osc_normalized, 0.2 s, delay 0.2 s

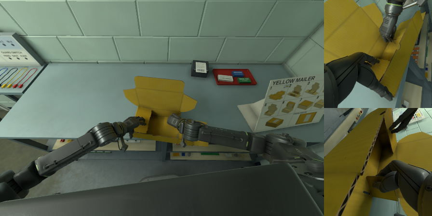R 427 -117 832, 44 -27 -86, 56 83 4, 0, tips 13 33 104, 18 43 106, 5 42 103, -10 40 101, -23 40 92. L 386 84 877, 12 -9 -99, -68 72 -15, 81, tips 13 11 103, 22 -85 106, 4 -93 105, -10 -90 102, -24 -88 86. Base. Head -7 56. Camera 119 -9 1459, 55 -7 -83, -12 -99 0

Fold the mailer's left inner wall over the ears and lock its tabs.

[0.000, 0.000, 0.000, 0.000, 0.000, 0.000, 1.00, 0.000, 0.000, 0.000, 0.000, 0.000, 0.000, 0.000, 0.000, 0.000, 0.000, 0.000, 0.000, 0.000, 0.000, 0.000, 0.027, 0.031, 0.000, 0.000, 0.004, -0.200, -1.00, 0.000, 0.000, 0.000, 0.000, 0.000, 0.000, -0.003, 0.007, 0.000, 0.000, 0.000, 0.000, 0.000, 0.000, 0.000, 0.000, 0.000, 0.000, 0.000, 0.000]
